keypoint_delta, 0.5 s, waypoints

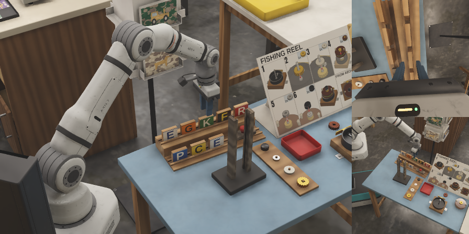R 64 1271 1626, 0 100 -1, -44 1 90, 31. Base. Camera 2177, -2 63 78, 100 3 0

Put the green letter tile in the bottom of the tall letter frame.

R501539502497500501498499501 B500500500
